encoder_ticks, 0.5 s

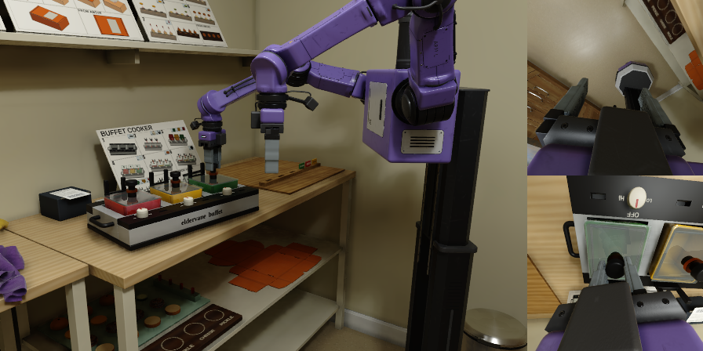R joints 109 12 43 59 -27 -80 -98, 634 -149 153, 0 -1 -100, 48 88 -1, 32. L joints 168 34 2 114 -21 -70 36, 442 341 271, 0 0 -100, 0 -100 0, 94. Torso joints 846. Base. Camera 454 1291 472, 0 -97 -24, -100 -1 1
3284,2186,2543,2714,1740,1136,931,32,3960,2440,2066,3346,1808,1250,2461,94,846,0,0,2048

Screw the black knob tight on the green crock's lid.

3330,2129,2417,2717,1868,1194,1526,1,3960,2440,2065,3348,1807,1251,2461,94,846,0,0,2048
